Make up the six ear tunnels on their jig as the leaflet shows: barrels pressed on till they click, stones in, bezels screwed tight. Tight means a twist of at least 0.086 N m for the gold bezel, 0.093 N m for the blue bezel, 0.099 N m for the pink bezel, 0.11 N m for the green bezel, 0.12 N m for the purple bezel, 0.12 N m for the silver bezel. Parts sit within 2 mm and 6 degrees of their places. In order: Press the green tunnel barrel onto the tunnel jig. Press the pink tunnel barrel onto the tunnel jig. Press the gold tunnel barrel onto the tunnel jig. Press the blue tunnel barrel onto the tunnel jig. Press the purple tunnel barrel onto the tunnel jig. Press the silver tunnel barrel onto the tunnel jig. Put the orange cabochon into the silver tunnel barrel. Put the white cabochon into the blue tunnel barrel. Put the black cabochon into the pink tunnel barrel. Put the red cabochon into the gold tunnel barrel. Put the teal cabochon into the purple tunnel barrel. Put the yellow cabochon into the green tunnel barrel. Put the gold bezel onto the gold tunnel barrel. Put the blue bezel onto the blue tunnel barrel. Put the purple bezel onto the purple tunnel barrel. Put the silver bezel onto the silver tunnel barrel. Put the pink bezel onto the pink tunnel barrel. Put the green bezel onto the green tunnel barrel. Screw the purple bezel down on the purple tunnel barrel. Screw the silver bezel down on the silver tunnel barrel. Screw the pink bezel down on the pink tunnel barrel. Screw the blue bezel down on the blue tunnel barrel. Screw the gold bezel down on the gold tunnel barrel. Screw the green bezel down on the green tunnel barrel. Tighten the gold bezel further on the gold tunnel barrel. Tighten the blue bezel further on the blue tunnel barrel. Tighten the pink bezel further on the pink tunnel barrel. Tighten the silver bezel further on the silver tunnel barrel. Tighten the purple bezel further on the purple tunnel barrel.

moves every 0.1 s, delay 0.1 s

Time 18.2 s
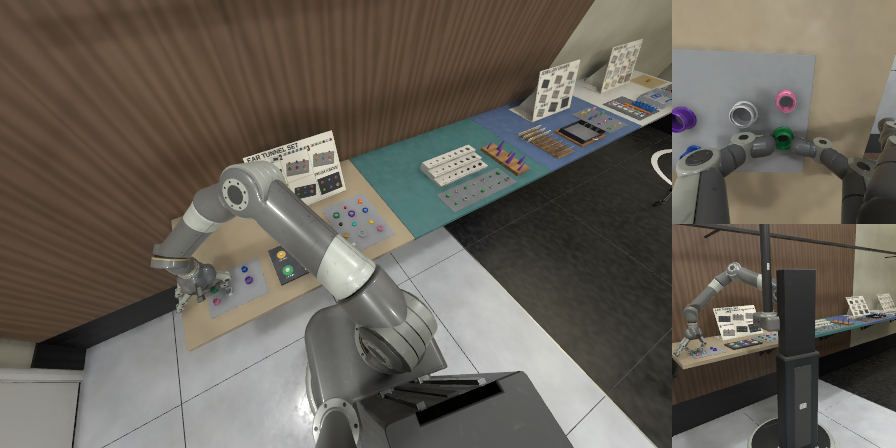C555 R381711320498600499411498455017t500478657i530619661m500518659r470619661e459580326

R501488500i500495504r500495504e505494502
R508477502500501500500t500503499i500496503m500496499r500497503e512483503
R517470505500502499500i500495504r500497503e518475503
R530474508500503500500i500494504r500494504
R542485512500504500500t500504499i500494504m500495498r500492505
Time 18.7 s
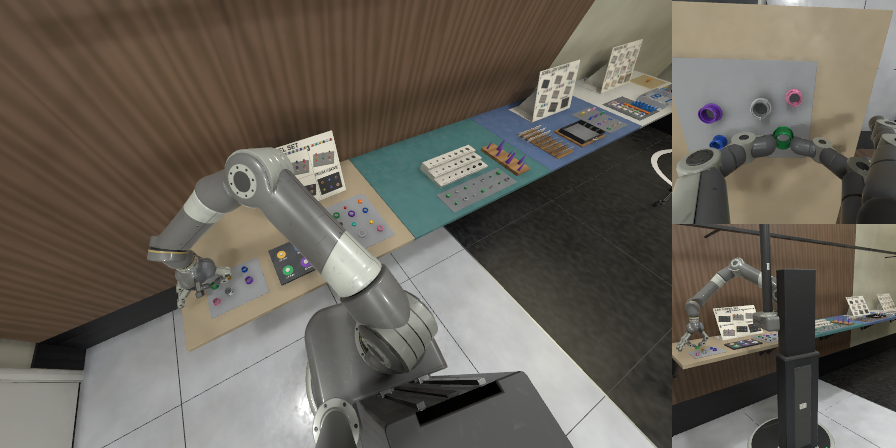C555 R386701322498600500410498457016t500478657i530612667m500518660r470613666e464573327

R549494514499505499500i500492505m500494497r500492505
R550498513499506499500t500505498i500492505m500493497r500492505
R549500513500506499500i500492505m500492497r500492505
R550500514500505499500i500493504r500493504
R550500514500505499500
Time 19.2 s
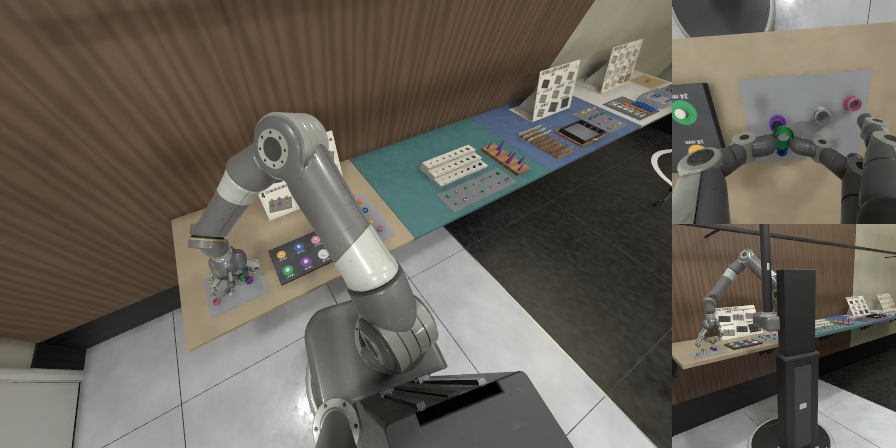C555 R414698329498600500406498466016t500479658i530601674m500518660r470601674e481558330

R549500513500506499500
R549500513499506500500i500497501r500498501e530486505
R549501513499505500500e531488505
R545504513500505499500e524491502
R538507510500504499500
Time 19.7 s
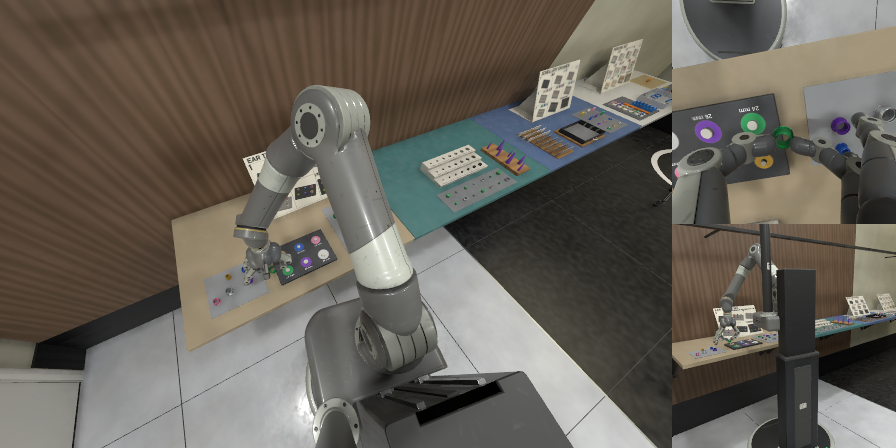C555 R441699336498600499403498476016t500479658i530596676m500518660r470597676e497549331

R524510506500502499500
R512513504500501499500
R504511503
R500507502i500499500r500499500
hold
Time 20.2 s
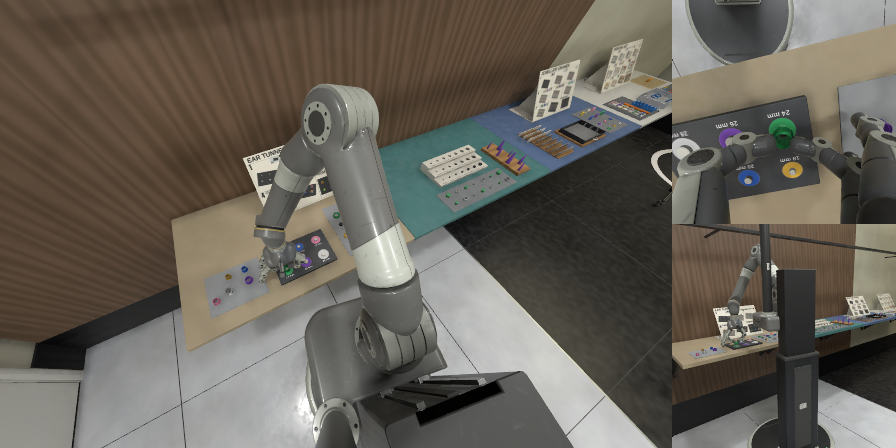C555 R451704339499600499402499480016t500479658i530596676m500518660r470597676e501549333

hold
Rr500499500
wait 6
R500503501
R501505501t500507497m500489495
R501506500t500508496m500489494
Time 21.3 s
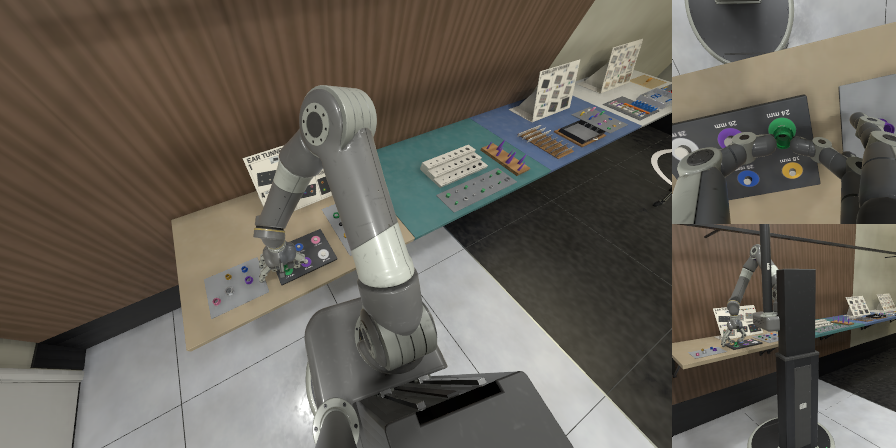C555 R450705340499600500402499480016t500479658i530594676m500518660r470595676e500550334

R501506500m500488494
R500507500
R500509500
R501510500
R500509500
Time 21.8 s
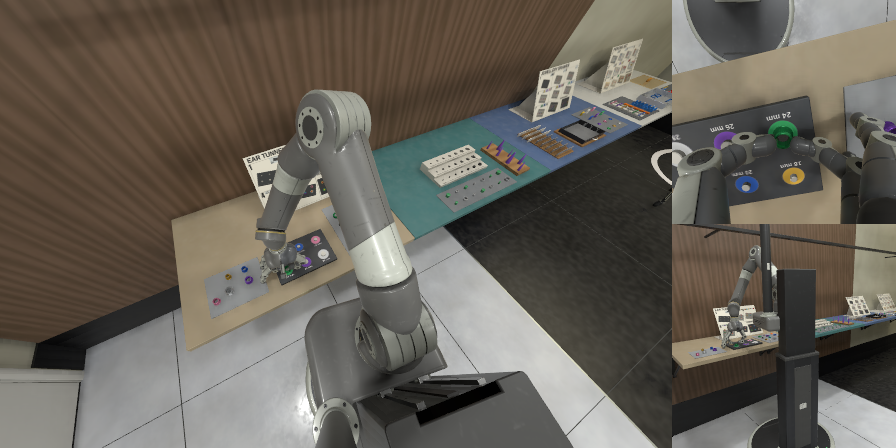C555 R450708340499600500402499480016t500479658i530594676m500518660r470595676e498552335

R500509500
hold
hold
R500505501t500506498m500490497
R500503501t500502499m500496499
R500502501t500499500m500501500
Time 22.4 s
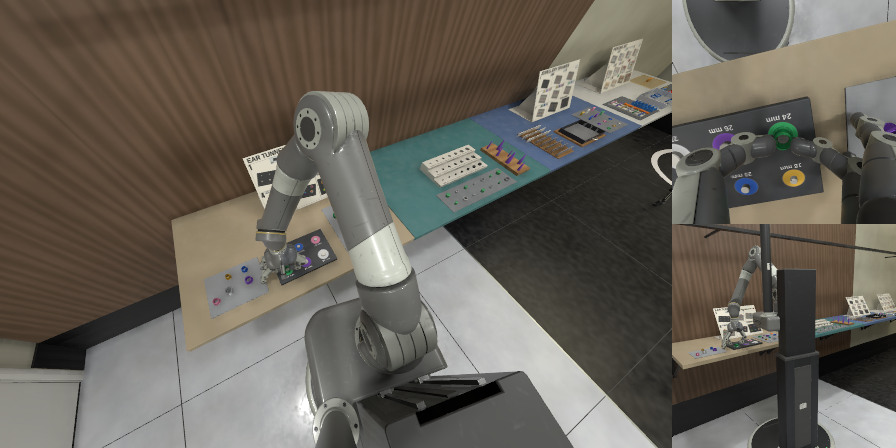C554 R450708340499600500402499480016t500478657i530594676m500518658r470595676e497552335

Rt500498500m500502500
R500501501t500496500m500504500
R500500500
R500497500i500504498m500503500r500504498
R500493500t500498501i500515492m500503501r500515492
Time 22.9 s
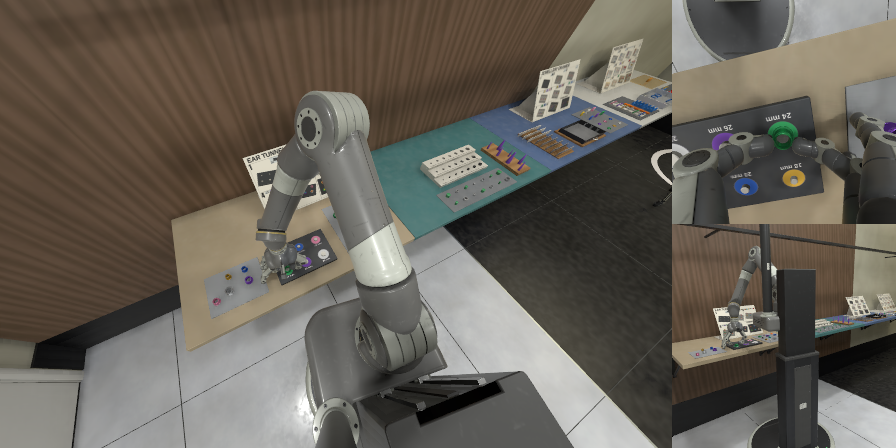C555 R450709340499600500402499480022t500475657i530594676m500521658r470595676e498552335

R500488500i500517491r500517491
R499485499i500521487m500502501r500516490
R492483495500502500500i500517488r500515490
R480482490500503500500t500502500i500513490r500514489
R467488484500504500500t500504499i500505496m500497499r500508494
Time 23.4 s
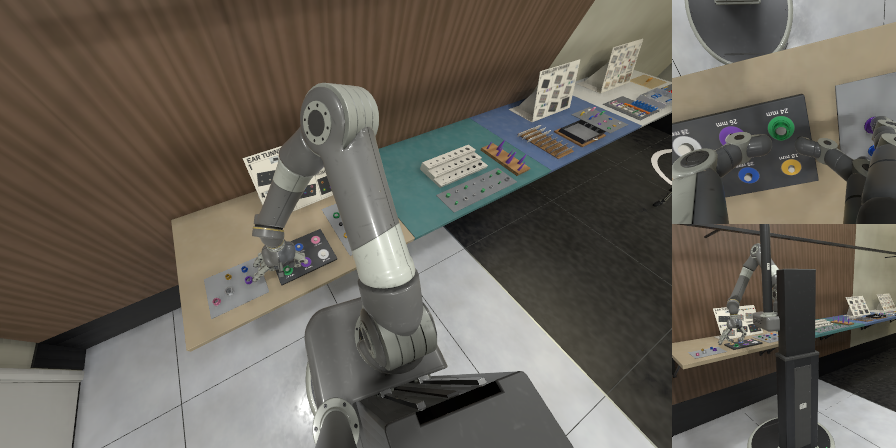C555 R449702339498600500402498481027t500473658i530617663m500524659r470615665e501548332

R458495480500504500500t500502500i500503497m500499501r500504496
R454499478500505500500t500501500i500501500m500498500r500502498
R454500477500506500500t500499501i500502498m500501501r500503497
R455500478500505500500t500500501r500505496e472513495
R454500478500505501500
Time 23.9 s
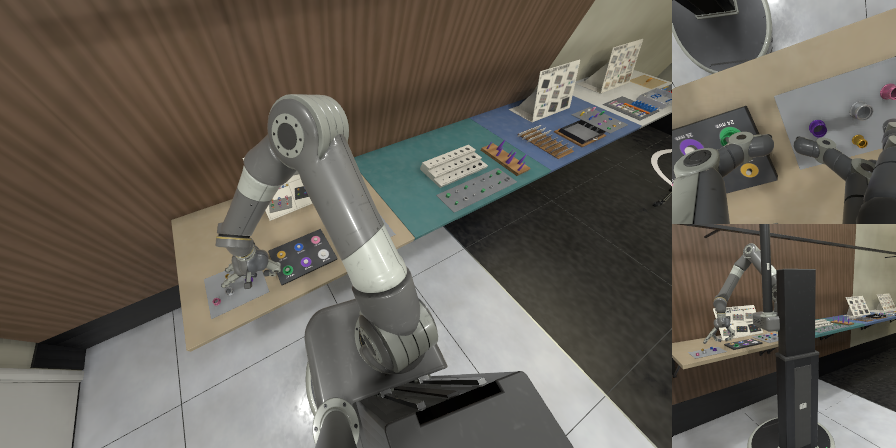C555 R426698328499600500400499490023t500476657i530624657m500522660r470621661e487551327

R454500478500505501500r500504496
R454499477500505501500r500501499
R454500478500505501500
R455501479500505501500
R460506481500504501500
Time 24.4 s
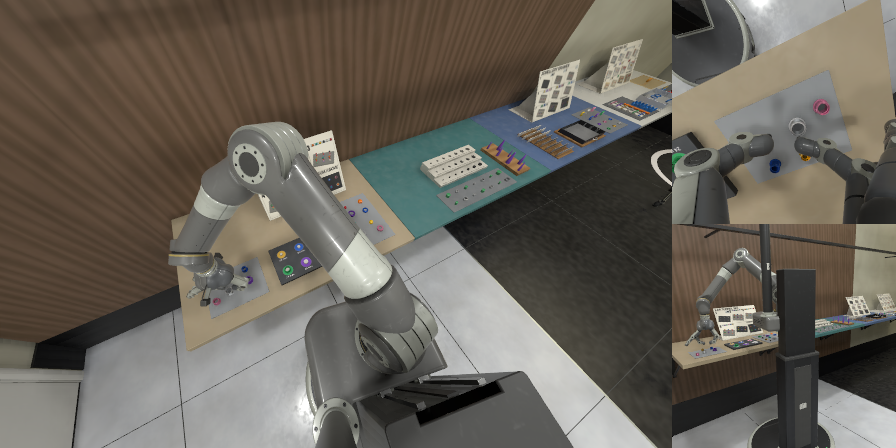C555 R400698316499600500400499500024t500475658i530625657m500523660r470625657e471559322

R467511483500504501500
R480514490
R492514496
R499511501
R500507503
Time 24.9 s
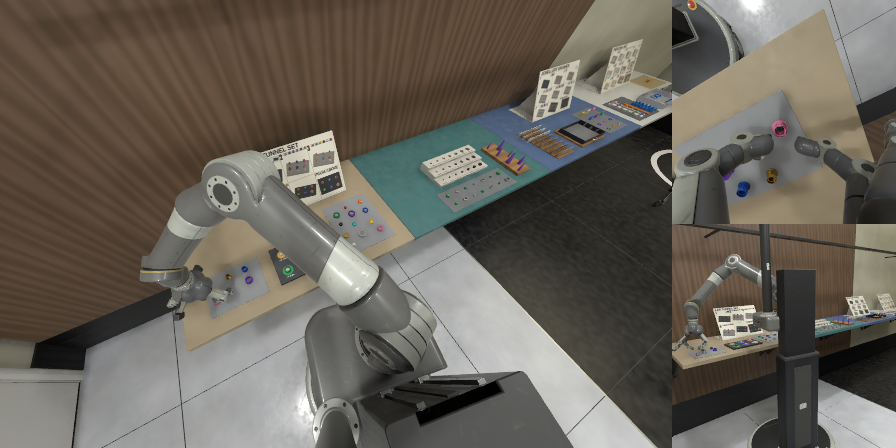C555 R386704308499600500400499506024t500476658i530625656m500523660r470625657e459569317

hold
hold
hold
hold
R501501500
R503503500500500499500
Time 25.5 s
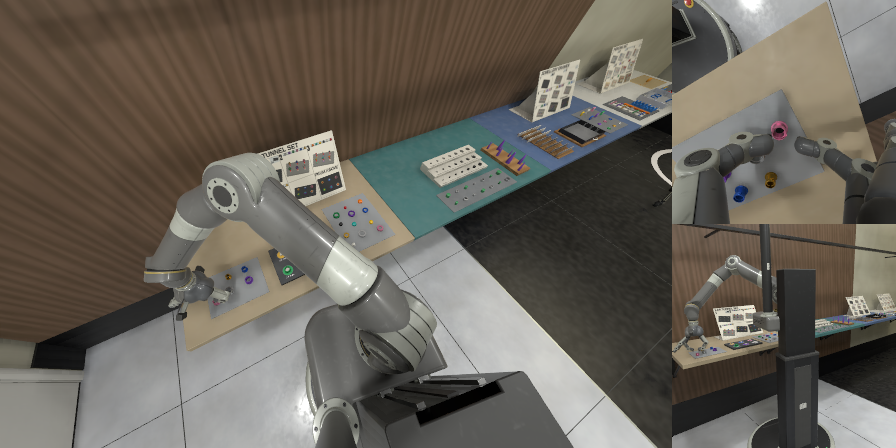C555 R385706309498600500400498506024t500476658i530625656m500523660r470625657e459570318

R503506500
R502509499
R502510499
R501509500t500504499m500496500
R500505501t500505499m500495500
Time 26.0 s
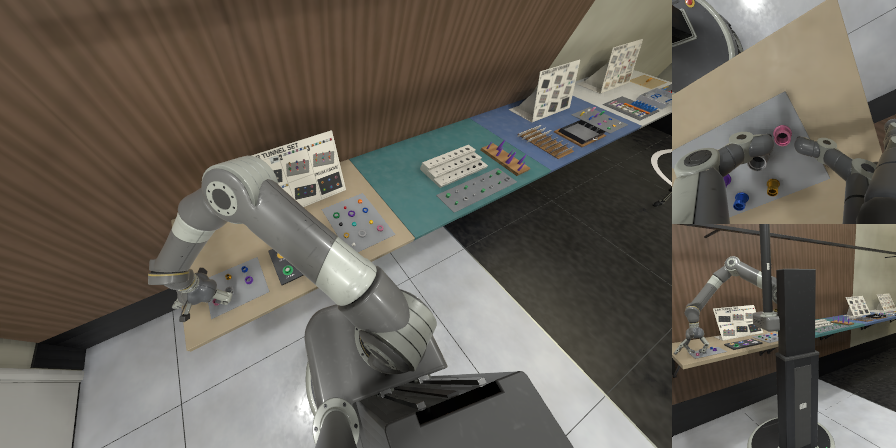C555 R387710309499600500400499506024t500476658i530625656m500523660r470625657e458572318

R500502501t500505500
Rm500495500
Rt500498500m500499500
Rt500499499i500499501m500497499r500499501
Rt500501498i500495504m500496497r500495504
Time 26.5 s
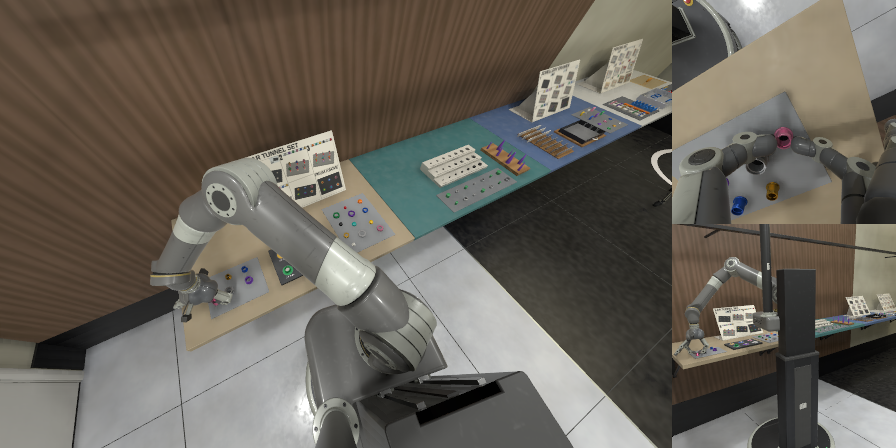C555 R386711309499600500400499506016t500479658i530625656m500518660r470625657e457573318

Ri500494505m500496498r500493506
Rt500503499i500493506m500496498r500493506
R501499500i500494505r500492506
R501495500i500493505
R501489500i500492505m500496499r500495503
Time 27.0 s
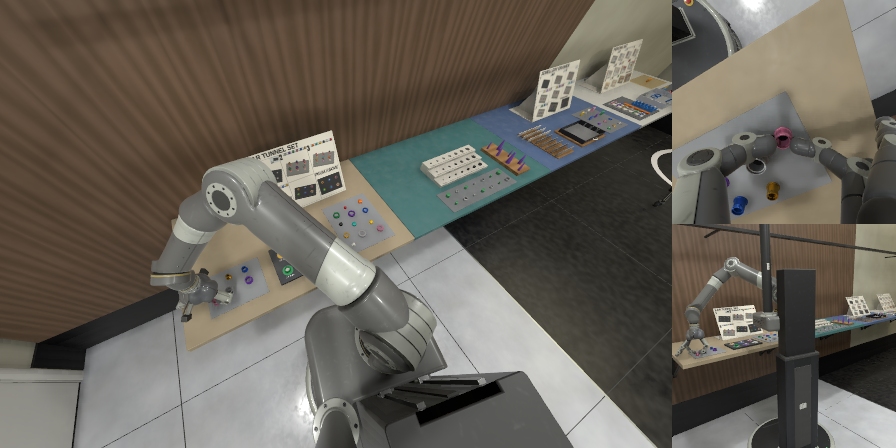C555 R387711309499600500400499506014t500479657i530617663m500517659r470615665e457572318

R506477505500501500500t500503499i500492505m500495499r500494504
R514469510500502500500t500504498i500494504m500494498r500492505
R526474519500504500500t500505498i500494504m500493497r500492505e527475511
R536485527500506500500i500493504r500492505
R541494531499506500500i500492504r500492504
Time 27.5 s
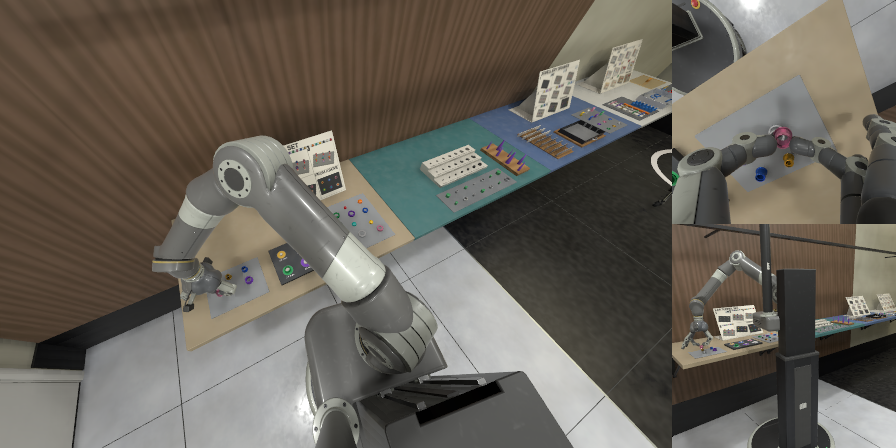C554 R395699316498600501401498511014t500479657i530606670m500517660r470605671e466563320

R542498530499506499500i500492504r500493504
R543500530500506499500i500494503r500494503
R542500530500505499500i500495503r500495502
R542500531500506499500
R542500532500506500500
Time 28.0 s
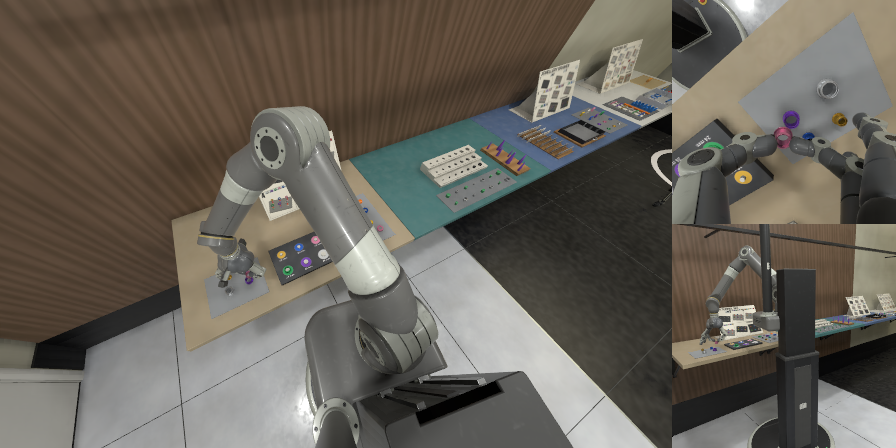C555 R419698332499600500402498521014t500480658i530597675m500517660r470596676e482554327

R542500531500506500500
R542500531500506499500
R542500531500506499500
R542500531500506499500e531496510
R542499531500506500500e531497510
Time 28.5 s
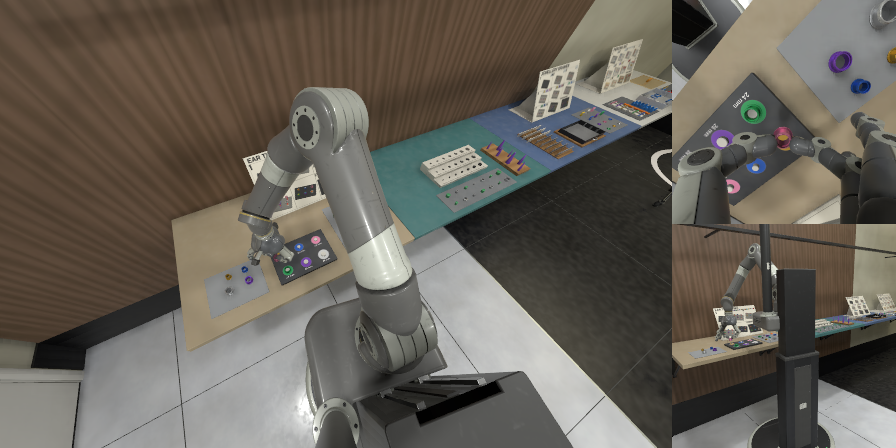C555 R443698350499600501406499533014t500480658i530595676m500517660r470595676e497549332

R542499530500506500500e529497508
R542500530500506499500
R541501530500506499500
R540501530500505500500
R537503527500505500500
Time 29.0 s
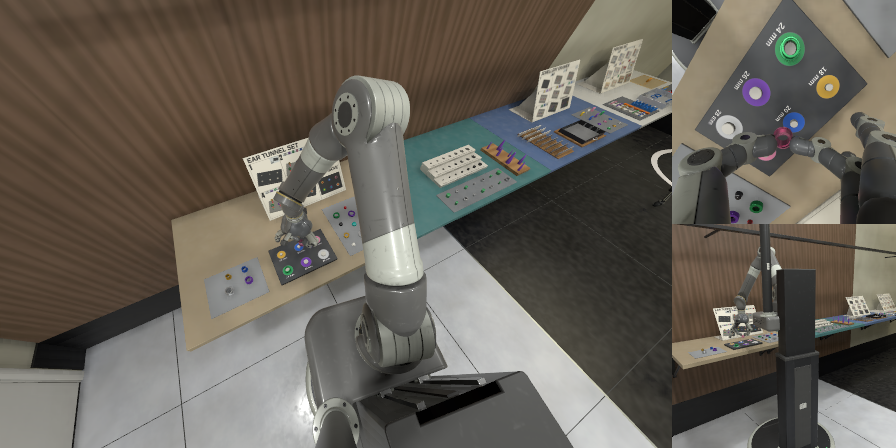C555 R466698367499600501410499543014t500480658i530595676m500517660r470595676e513548336

R527508520500504500500
R516512512500502500500
R508512507501501499500
R503509504
R501505502
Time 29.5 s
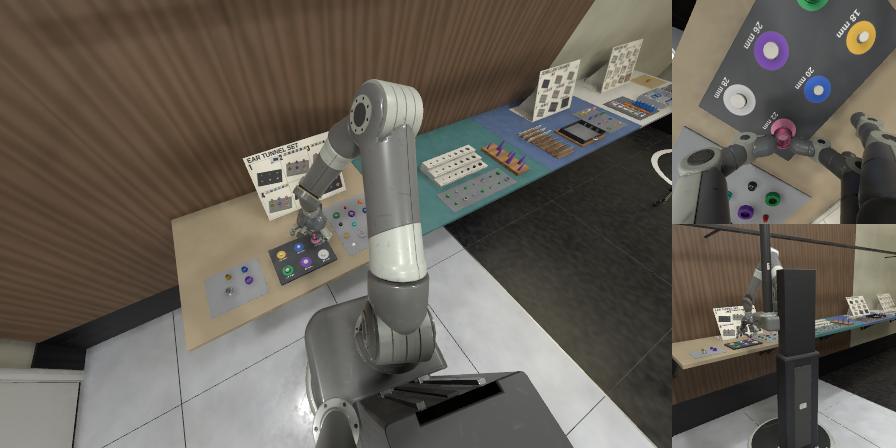C555 R477703375499600501412499548014t500480658i530595676m500517660r470595676e520551340

R501503502
hold
hold
hold
R500502500t500506497m500491496
R499505501t500507497m500489495
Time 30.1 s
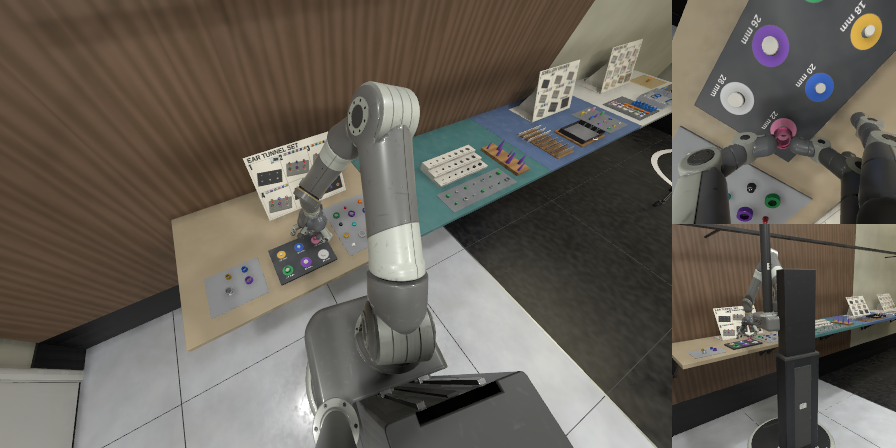C555 R477705376499600501412499548014t500480658i530595676m500517660r470595676e520552341

R499506501i500499500
R500506500t500508496m500488494
R500507500500500501500
R500509500
R500510499
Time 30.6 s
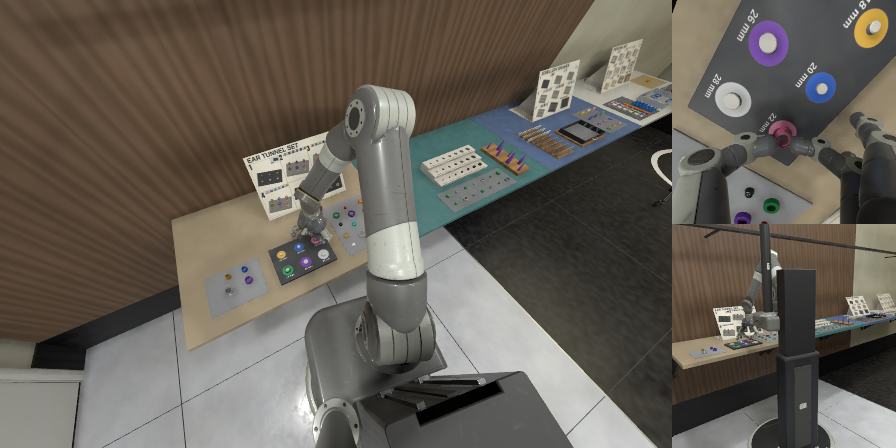C554 R477707376499600501412498548014t500480658i530594676m500517660r470595676e519554343

R500510499
hold
R500508500
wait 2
R500505500t500504499m500494498
R500503500t500501500m500499500
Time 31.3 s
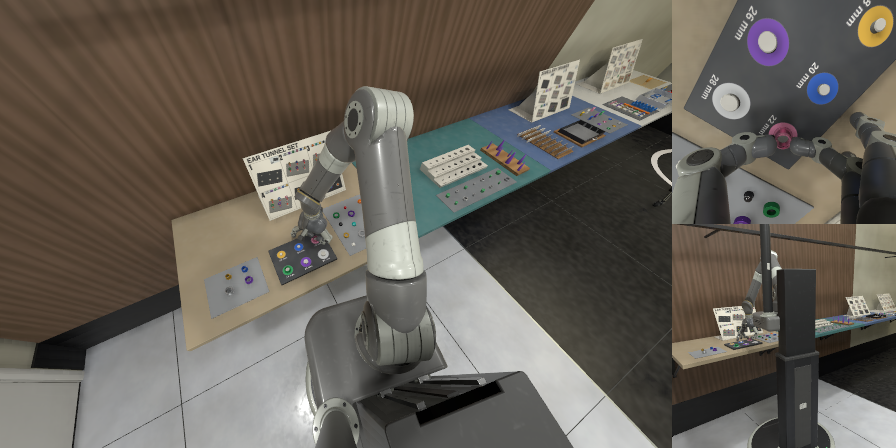C554 R477709376499600502412498548014t500479657i530594676m500517658r470595676e518555344

R500502500t500498500m500501500
R500501500t500497500m500503500
Rt500495500m500504500
R500499500t500497500i500502499r500502499
R500496500t500498500i500514493m500503501r500514493
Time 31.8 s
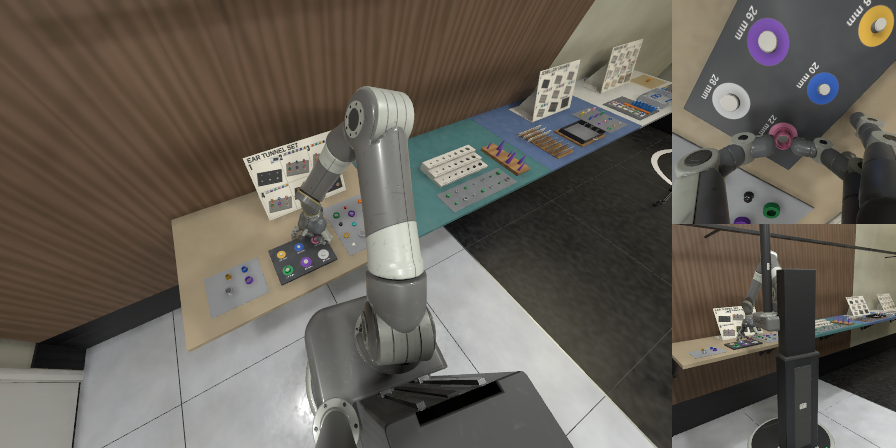C555 R477709376499600501412498548019t500477657i530594676m500519658r470595676e518555344

R500493500t500499501i500520489m500503501r500517491
R500489500t500499501r500517490
R498485499i500515490m500502501r500516489
R491482495500501500500i500512491r500513490
R480482490499503500500t500503501i500510492m500498501r500510492
